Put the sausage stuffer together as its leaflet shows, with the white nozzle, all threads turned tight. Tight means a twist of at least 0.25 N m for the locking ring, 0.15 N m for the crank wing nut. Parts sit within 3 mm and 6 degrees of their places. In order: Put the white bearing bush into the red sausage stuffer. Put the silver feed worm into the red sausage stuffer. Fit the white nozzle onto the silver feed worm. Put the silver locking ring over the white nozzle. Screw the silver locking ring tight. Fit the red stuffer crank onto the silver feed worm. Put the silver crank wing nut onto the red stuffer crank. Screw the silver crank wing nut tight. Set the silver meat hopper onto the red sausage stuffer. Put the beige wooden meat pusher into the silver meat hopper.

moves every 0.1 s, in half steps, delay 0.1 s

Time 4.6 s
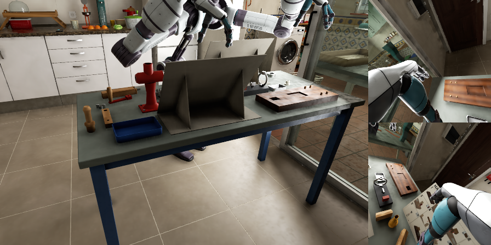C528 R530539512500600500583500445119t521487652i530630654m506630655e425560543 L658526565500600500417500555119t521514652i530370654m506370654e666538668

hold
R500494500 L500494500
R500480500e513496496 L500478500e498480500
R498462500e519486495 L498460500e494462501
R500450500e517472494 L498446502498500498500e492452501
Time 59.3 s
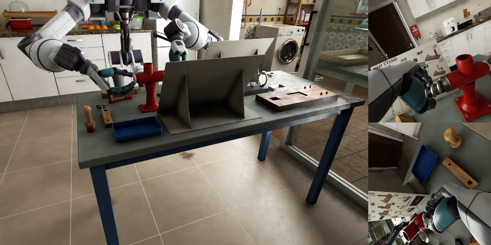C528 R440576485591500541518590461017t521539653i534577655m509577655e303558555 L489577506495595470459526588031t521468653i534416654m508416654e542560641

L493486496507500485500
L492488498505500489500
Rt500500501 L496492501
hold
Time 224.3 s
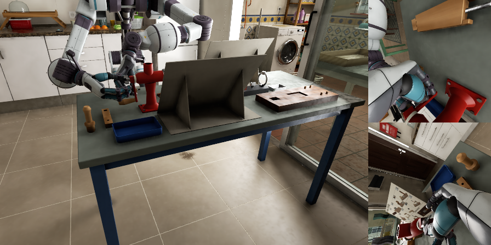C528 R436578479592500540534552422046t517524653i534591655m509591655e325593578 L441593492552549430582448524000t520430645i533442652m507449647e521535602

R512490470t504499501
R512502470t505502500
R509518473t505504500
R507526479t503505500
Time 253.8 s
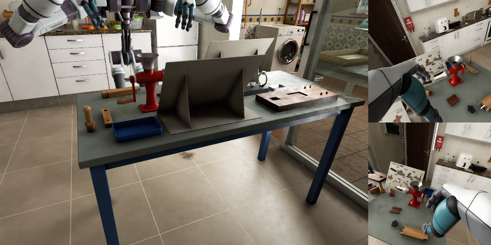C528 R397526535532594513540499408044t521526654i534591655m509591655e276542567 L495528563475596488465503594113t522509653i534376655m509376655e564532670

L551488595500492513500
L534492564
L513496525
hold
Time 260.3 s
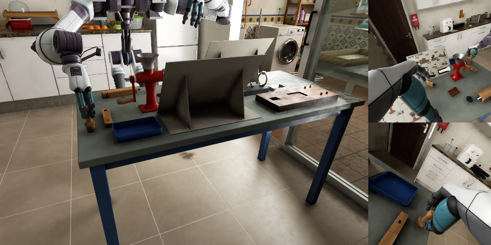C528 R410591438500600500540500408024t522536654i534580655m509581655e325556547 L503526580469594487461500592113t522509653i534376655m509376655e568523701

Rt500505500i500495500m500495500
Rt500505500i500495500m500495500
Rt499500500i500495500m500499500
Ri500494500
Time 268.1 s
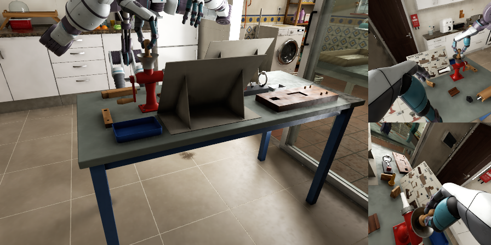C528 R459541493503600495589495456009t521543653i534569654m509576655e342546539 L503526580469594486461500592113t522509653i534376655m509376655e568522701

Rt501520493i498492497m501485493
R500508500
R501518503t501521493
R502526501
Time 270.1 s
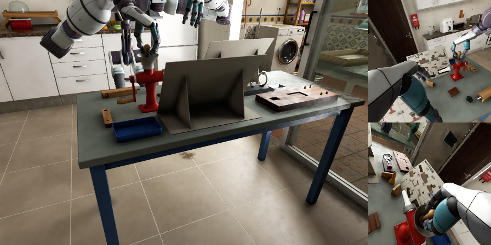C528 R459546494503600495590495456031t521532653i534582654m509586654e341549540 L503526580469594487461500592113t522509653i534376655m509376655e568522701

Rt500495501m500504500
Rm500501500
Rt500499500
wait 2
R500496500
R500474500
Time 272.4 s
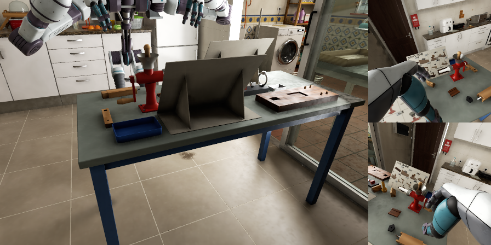C528 R404527530529595512546497411045t521525653i534590654m509591654e289550561 L503526580469594486461501592113t522509653i534376655m509376655e568522701

R481500513504504499500
hold
hold
R500500500
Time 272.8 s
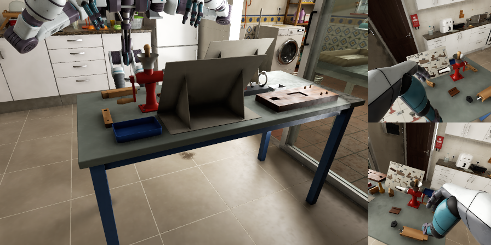C528 R398527534532594513540499408045t521525653i534590654m509591654e281549566 L503526580469594486461500592113t522509653i534376655m509376655e568522701

hold
R497498503
R495498503
hold
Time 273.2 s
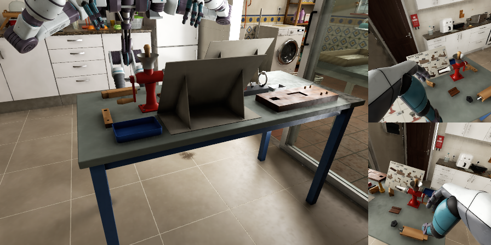C528 R397526535531594513540499408045t521525653i534590654m509591654e281549566 L503526580469594486461500592113t522509653i534376655m509376655e568522701

hold
hold
hold
hold
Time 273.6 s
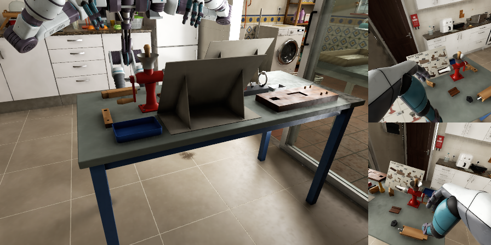C528 R397526535531594513540500408045t521525653i534590654m509591654e281549566 L503526580469594487461500592113t522509653i534376655m509376655e568522701

hold
hold
hold
hold
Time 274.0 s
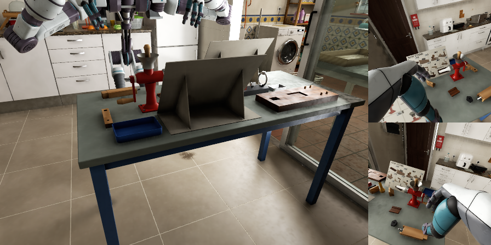C528 R397526535531594513540500408045t521525653i534590654m509591654e281549566 L503526580469594487461500592113t522509653i534376655m509376655e568522701

done
